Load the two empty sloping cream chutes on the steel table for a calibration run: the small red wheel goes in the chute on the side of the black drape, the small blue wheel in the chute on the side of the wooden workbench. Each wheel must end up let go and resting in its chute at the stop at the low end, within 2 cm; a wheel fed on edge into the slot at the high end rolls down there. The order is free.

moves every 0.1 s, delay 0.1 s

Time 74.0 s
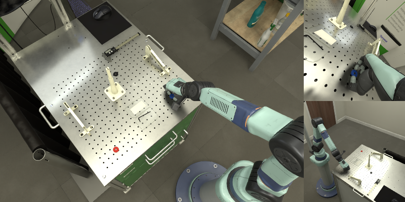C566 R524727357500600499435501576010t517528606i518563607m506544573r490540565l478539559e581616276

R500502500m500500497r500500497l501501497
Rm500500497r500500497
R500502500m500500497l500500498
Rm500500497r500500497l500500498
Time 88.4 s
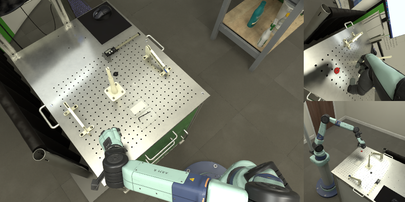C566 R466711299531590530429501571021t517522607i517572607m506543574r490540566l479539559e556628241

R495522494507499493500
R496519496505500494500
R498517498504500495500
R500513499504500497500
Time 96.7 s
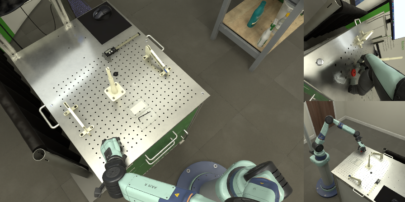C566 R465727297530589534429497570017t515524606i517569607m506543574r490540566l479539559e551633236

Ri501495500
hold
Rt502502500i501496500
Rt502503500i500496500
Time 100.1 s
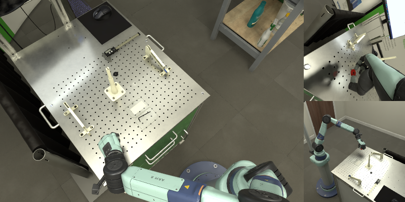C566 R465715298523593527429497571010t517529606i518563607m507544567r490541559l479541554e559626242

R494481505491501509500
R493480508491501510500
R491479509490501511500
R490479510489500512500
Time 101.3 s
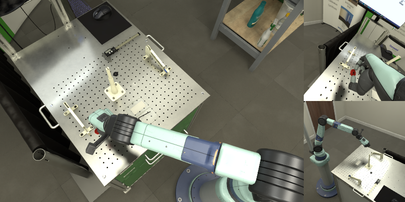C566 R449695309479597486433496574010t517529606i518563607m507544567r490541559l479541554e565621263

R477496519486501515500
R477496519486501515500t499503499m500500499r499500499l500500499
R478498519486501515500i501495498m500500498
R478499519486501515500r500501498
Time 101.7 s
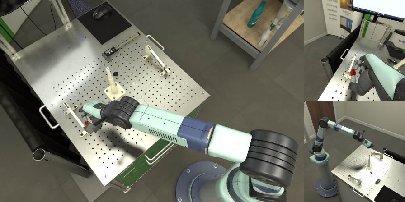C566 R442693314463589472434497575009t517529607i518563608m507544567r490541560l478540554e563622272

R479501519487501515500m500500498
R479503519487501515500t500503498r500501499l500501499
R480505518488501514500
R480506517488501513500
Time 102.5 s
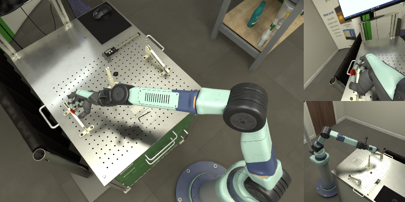C566 R425696328436556448436499577009t517530607i518563608m507544565r490542558l478542552e562637313

R485510514491501510500
R487510514492501509500
R488510511493500508500
R489509510493500507500
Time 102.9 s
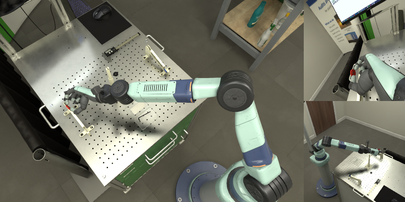C566 R419699333429542443437500578009t517530607i518563608m507544565r490542558l478542552e563652330

R491509509494500506500t499501499i500496498
R493508508496501505500t500501499m500500502r500499501l501499501
R495507506497501503500l501499502
R496505505498500502500m500500502r500499502
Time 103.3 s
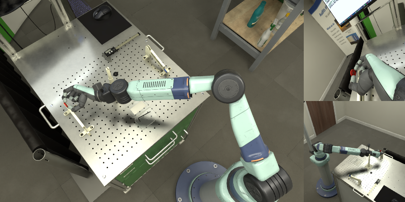C566 R416702336426533441438501578009t516529607i518563608m507544566r490542558l478541553e563664338

R496503503m500500502
R497503502
hold
hold
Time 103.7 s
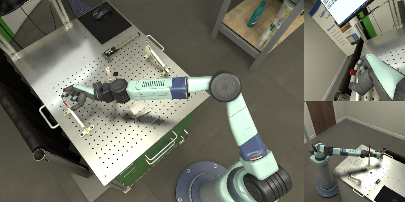C566 R415703337426531440437501578009t517529607i518563608m507544568r490541560l479540554e562666339

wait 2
R500501500
R499503501500500501500
R498504502
R498504502499500501500
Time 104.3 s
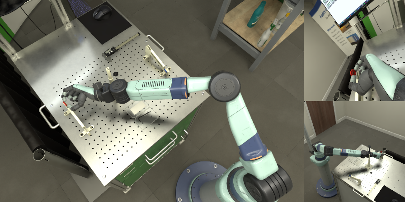C566 R415704338426531440437500578009t517529607i518563608m507544568r490541560l479540554e562668340

R498503501
R498505501
R498504501499500501500
R498503501
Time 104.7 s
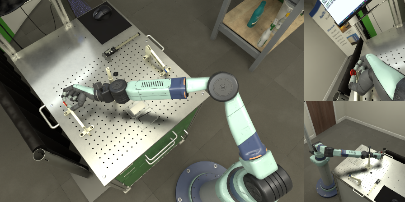C566 R414705338426529440437501578009t517529607i518563608m507544568r490541560l479540554e561670341

R498502502
hold
hold
hold
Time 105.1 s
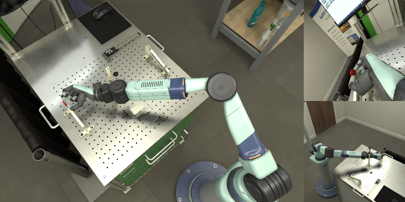C566 R413706339426529440437501578009t517529607i518563608m507544568r490541560l479540554e561672341

R500501500
hold
R500502500
R500502501
R500502501
R500501501
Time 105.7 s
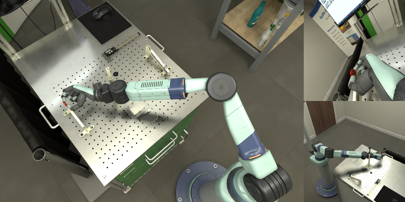C566 R413707339426529440437501578009t517529607i518563608m507544568r490541560l479540554e561672341

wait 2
R500501501
R500502501
R500503501
R500503500
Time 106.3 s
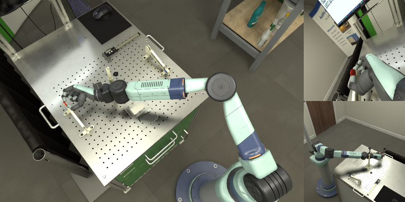C566 R413707339426529440437501578009t517529607i518563608m507544568r490541560l479540554e561673342

R500504500
R500504500
R500504500
hold
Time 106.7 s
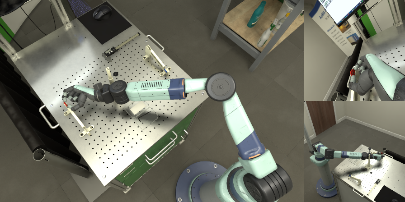C566 R413708339425529440437501578009t517529607i518563608m507544568r490541560l479540554e561674342

R500503500
hold
Rt500502498m500500499
Ri501495498r500500499
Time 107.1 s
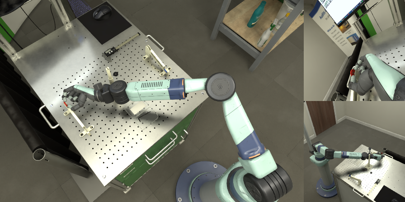C566 R413708340425529440437500578009t517529607i518563608m507544568r490541560l479540554e561675342

Rt499503498m500500498r500501498l500500499
Rt500502499i501496499r500501499
Rt500501500i500499500m500500501r500500501
Rt500499500i499501500l500500501
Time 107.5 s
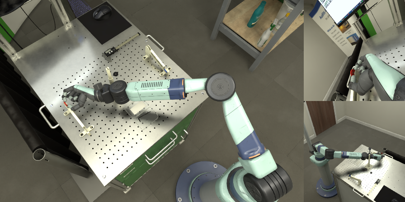C566 R413709340425529440437500578009t517529607i518563608m507544566r490542559l478540553e561675342

Rt500496501i499503500m500500501
Rt499494500i499505500
Rt500493501i499510500m500500503r500500502l501499502
Rt500496499i499509499m500500505r500498503l501498503
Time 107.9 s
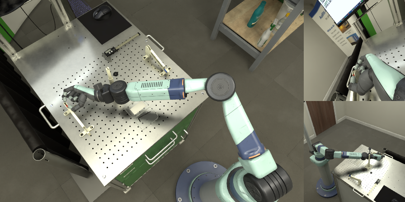C566 R413709339426529440437501578016t516525607i517567608m507544568r490542560l478540554e561675343

Rt500498499i499506499m500500505r500499504l501499504
Ri500500499m500500504r500499503l500500503
Ri500498500r500500502l500500502
Rr500500502
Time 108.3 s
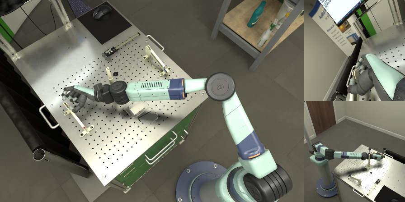C566 R413709339426529440437501578022t516522606i516574607m507544573r490540565l479539559e561675343

Rl500500501
hold
hold
hold
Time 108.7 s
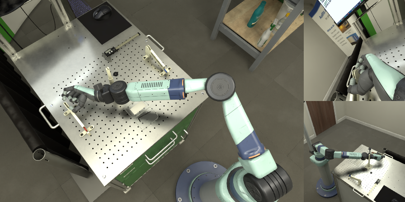C566 R413709339426529440437501578021t516522606i517572607m507544574r490540566l479539560e561675343

hold
hold
R501499500
R501498500
R501495499
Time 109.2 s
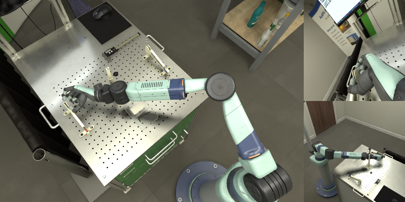C566 R414709339426529440437501578021t516522606i517572607m507544574r490540566l479539560e561675343

R501492499t500497500i500503500
R502489498501500499500
R503487497t499495500i499505500
R504484495502500498500
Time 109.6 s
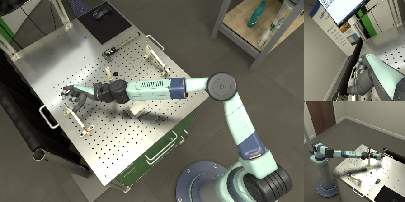C566 R414705339426530440437501578026t516519606i516576607m507544574r490540566l479539560e562670341

R505483495502500498500t499495503i499505504
R506481493502500497500t499495504
R507482494502500497500t499496504i499504505
R508480492503500496500t500496505i500504505e501461472
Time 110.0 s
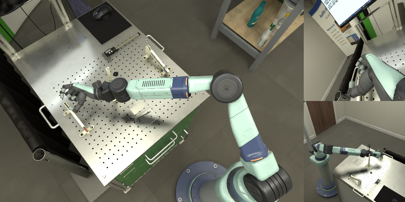C566 R416699336427533441437501578034t515513610i515581612m507544574r490540566l479539560e562659335

R509480492504500496500t500496506i500505507e501461469
R510478490504500496500t500495508i500504507
R512479491504500496500t500498504i500503505
R513480488504500496500t500495508i500504507
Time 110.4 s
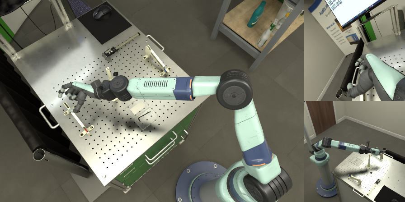C566 R420691333428540443437500578043t515508618i515587620m507544574r490540566l479539560e563645324

R514481488504500495500t501497506i500503505
R514482488504500495500t499494505i500504504
R515482489504500495500t500496502i500503501
R515484489504500496500t500494500i500505500
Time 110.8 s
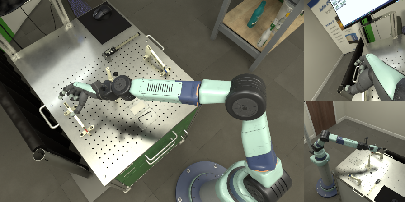C566 R425685329431546445438500578051t515502625i515593626m507544574r490540566l479539560e566634311

R514485488503500496500t501494500i500505500
R513487489503500496500t500494500i500505500
R511488489503500496500t500494500i500505500
R510490491503500496500t500495500i501504500
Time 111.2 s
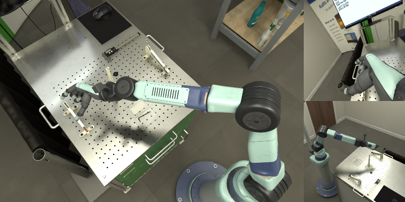C566 R430680325433552447438500578062t515494625i515599625m507544574r490540566l479539560e568628301

R509491492503500497500t500494499i500505499
R507492493502500497500
R506492495502500498500t500497499i500504499
R504495496
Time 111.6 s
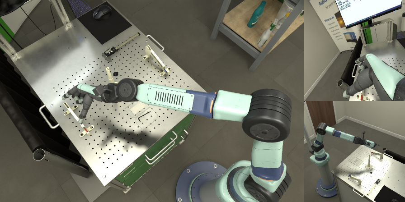C566 R433677322435556449438500578070t515489623i515604624m507544574r490540566l479539560e570624295

R502497497501500499500
hold
R500500499
hold
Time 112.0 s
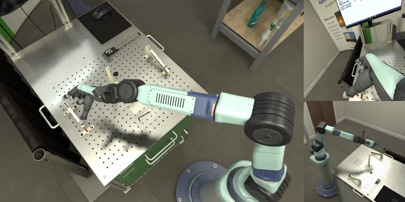C566 R434676322435557449438500578071t515488623i515604624m507544574r490540566l479539560e570624293

hold
hold
hold
hold
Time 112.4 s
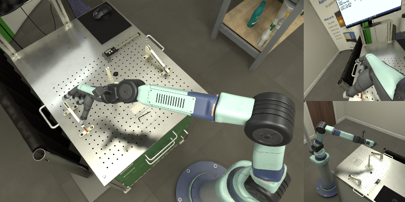C566 R434676321435557449438500578071t515488623i515604624m507544574r490540566l479539560e570624293

hold
hold
hold
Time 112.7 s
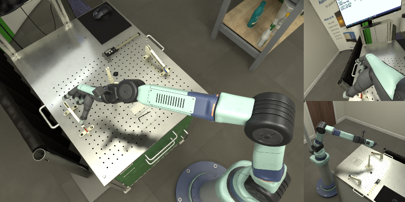C566 R434676321435557449438500578071t515488623i515604624m507544574r490540566l479539560e570624293

hold
hold
hold
hold
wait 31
done
